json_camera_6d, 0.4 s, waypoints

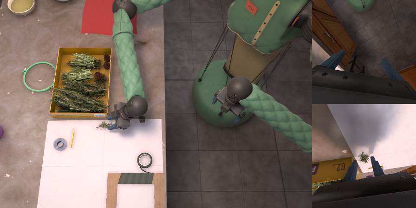R -209 88 1379, -63 38 68, 13 91 -39, 39. L 291 29 1250, -2 40 92, 71 65 -27, 110. Camera 2247, 2 -40 -92
{"right": {"position": [-0.209, 0.088, 1.379], "rotation": [0.767, 0.158, 0.622, 0.127, 0.912, -0.389], "gripper": 0.039}, "left": {"position": [0.291, 0.029, 1.250], "rotation": [0.703, -0.646, 0.297, 0.711, 0.650, -0.267], "gripper": 0.110}}

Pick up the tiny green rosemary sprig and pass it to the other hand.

{"right": {"position": [-0.219, 0.094, 1.392], "rotation": [0.763, 0.161, 0.626, 0.128, 0.912, -0.390], "gripper": 0.039}, "left": {"position": [0.291, 0.029, 1.250], "rotation": [0.703, -0.646, 0.298, 0.711, 0.650, -0.267], "gripper": 0.110}}
